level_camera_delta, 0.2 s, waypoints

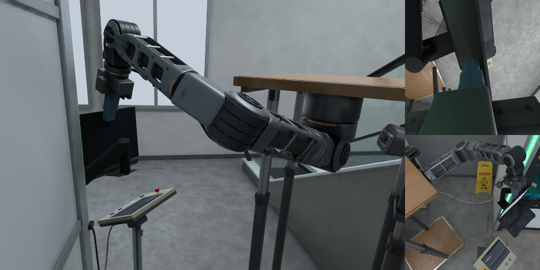R -259 156 717, -28 94 20, -77 -34 55, 0. Camera 1558, 1 27 96, 100 -4 0

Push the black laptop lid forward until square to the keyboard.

R497501502500500500501
